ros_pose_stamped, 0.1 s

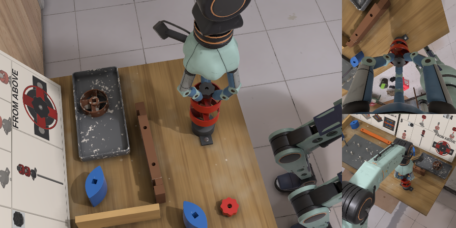R 432 31 1001, 0 0 -100, -94 -35 0, 22, tips 0 -19 146, 17 10 146, -16 10 146. Base. Camera 590 464 1684, -10 -50 -86, -97 22 -1
pose: {position: {x: 0.4320, y: 0.0315, z: 1.0012}, orientation: {x: -0.820, y: 0.572, z: -0.001, w: 0.002}}
gripper: {position: 0.0221}
thumb: {thumb_x: 0.0000, thumb_y: -0.0188, thumb_z: 0.1461}
index: {index_x: 0.0167, index_y: 0.0099, index_z: 0.1455}
middle: {middle_x: -0.0162, middle_y: 0.0097, middle_z: 0.1458}
base: {forward: 0.0000, left: 0.0000, turn_left: 0.000}

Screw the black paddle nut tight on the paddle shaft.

pose: {position: {x: 0.4322, y: 0.0313, z: 1.0013}, orientation: {x: -0.820, y: 0.572, z: -0.001, w: 0.002}}
gripper: {position: 0.0087}
thumb: {thumb_x: 0.0000, thumb_y: -0.0164, thumb_z: 0.1451}
index: {index_x: 0.0142, index_y: 0.0074, index_z: 0.1441}
middle: {middle_x: -0.0137, middle_y: 0.0072, middle_z: 0.1443}
